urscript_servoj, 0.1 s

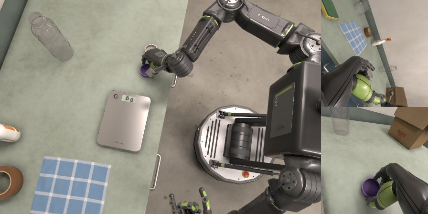R joints 88 27 -86 96 47 -98 122, 586 -113 21, 27 18 -95, 63 -78 3, 33, tips 15 13 125, 15 79 125, 6 44 74, -10 40 66, -21 39 60. L joints 20 34 49 136 84 -91 109, 373 316 242, 48 -86 16, -83 -39 40, 49, tips 15 -2 125, 16 -89 126, 6 -44 73, -10 -40 65, -21 -39 59. Torso joints 330. Camera 457 260 935, 5 -24 -97, -98 -20 0
servoj([1.5435, 0.4654, -1.5001, 1.6700, 0.8128, -1.7018, 2.1289]) # right
rq_move(167) # right
set_thumb([0.015, 0.013, 0.125]) # right
set_index([0.015, 0.079, 0.125]) # right
set_middle([0.006, 0.044, 0.074]) # right
set_ring([-0.010, 0.040, 0.066]) # right
set_little([-0.021, 0.039, 0.060]) # right
servoj([0.3518, 0.5886, 0.8559, 2.3668, 1.4659, -1.5918, 1.9082]) # left
rq_move(125) # left
set_thumb([0.015, -0.002, 0.125]) # left
set_index([0.016, -0.089, 0.126]) # left
set_middle([0.006, -0.044, 0.073]) # left
set_ring([-0.010, -0.040, 0.065]) # left
set_little([-0.021, -0.039, 0.059]) # left
set_torso([0.330])

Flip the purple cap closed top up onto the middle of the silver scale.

servoj([1.5441, 0.4655, -1.4997, 1.6695, 0.8137, -1.7019, 2.1279]) # right
rq_move(210) # right
set_thumb([0.016, 0.021, 0.124]) # right
set_index([0.016, 0.070, 0.124]) # right
set_middle([0.006, 0.044, 0.072]) # right
set_ring([-0.010, 0.040, 0.064]) # right
set_little([-0.021, 0.039, 0.057]) # right
rq_move(112) # left
set_thumb([0.015, 0.000, 0.124]) # left
set_index([0.015, -0.094, 0.125]) # left
set_middle([0.006, -0.044, 0.074]) # left
